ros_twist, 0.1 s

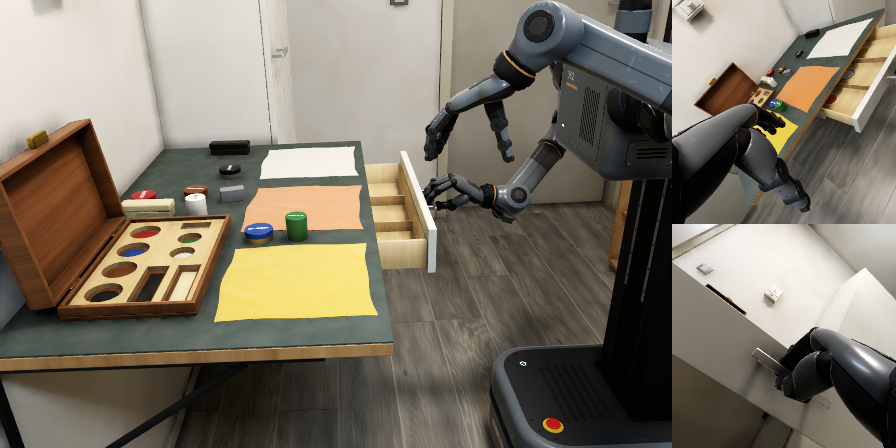R 405 -190 720, 89 1 -45, 45 0 89, 0, tips 17 41 122, 24 55 124, 6 52 123, -13 57 120. L 420 271 1002, 0 0 -100, -91 42 0, 96, tips 17 13 122, 29 -106 123, 6 -107 125, -18 -107 121. Base. Camera 640 1184 1296, 1 -91 -41, -100 1 -4

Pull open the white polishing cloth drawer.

right_twist: {linear: {x: -0.115, y: -0.007, z: -0.001}, angular: {x: 0.00, y: 0.00, z: 0.00}}
right_gripper: {position: 0.000}
right_thumb: {thumb_x: 0.000, thumb_y: 0.000, thumb_z: 0.000}
right_index: {index_x: 0.000, index_y: 0.000, index_z: 0.000}
right_middle: {middle_x: 0.000, middle_y: 0.000, middle_z: 0.000}
right_ring: {ring_x: 0.000, ring_y: 0.000, ring_z: 0.000}
left_twist: {linear: {x: 0.000, y: 0.000, z: 0.000}, angular: {x: 0.00, y: 0.00, z: 0.00}}
left_gripper: {position: 0.096}
left_thumb: {thumb_x: 0.000, thumb_y: 0.000, thumb_z: 0.000}
left_index: {index_x: 0.000, index_y: 0.000, index_z: 0.000}
left_middle: {middle_x: 0.000, middle_y: 0.000, middle_z: 0.000}
left_ring: {ring_x: 0.000, ring_y: 0.000, ring_z: 0.000}
cmd_vel: {linear: {x: 0.000, y: 0.000}, angular: {z: 0.00}}
